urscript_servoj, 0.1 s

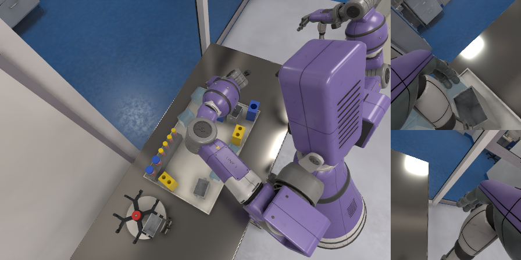R joints 6 65 66 115 71 -106 12, 323 -517 283, 0 0 -100, 96 -27 0, 96, tips 15 -12 123, 21 106 124, 4 106 125, -12 107 122. L joints 118 -3 -104 83 60 -74 92, 527 -144 125, 0 0 -100, -100 3 0, 66, tips 15 -7 125, 24 -88 126, 6 -87 125, -10 -40 66. Torso joints 465. Base. Camera 150 319 1030, 34 -25 -91, -76 -64 -11
servoj([0.1006, 1.1414, 1.1449, 2.0116, 1.2401, -1.8498, 0.2139]) # right
rq_move(0) # right
set_thumb([0.015, -0.012, 0.123]) # right
set_index([0.021, 0.106, 0.124]) # right
set_middle([0.004, 0.106, 0.125]) # right
set_ring([-0.012, 0.107, 0.122]) # right
servoj([2.0597, -0.0447, -1.8210, 1.4436, 1.0486, -1.2956, 1.6058]) # left
rq_move(80) # left
set_thumb([0.015, -0.007, 0.125]) # left
set_index([0.024, -0.088, 0.126]) # left
set_middle([0.006, -0.087, 0.125]) # left
set_ring([-0.010, -0.040, 0.066]) # left
set_torso([0.465])
set_base([0.000, 0.000, 0.0000])

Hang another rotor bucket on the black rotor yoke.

servoj([0.0997, 1.1406, 1.1435, 2.0119, 1.2392, -1.8488, 0.2137]) # right
set_ring([-0.013, 0.107, 0.122]) # right
servoj([1.9959, -0.0355, -1.7895, 1.4386, 0.9850, -1.3175, 1.5926]) # left
rq_move(28) # left
set_thumb([0.015, 0.004, 0.125]) # left
set_index([0.024, -0.097, 0.126]) # left
set_middle([0.006, -0.097, 0.125]) # left
set_ring([-0.010, -0.041, 0.066]) # left
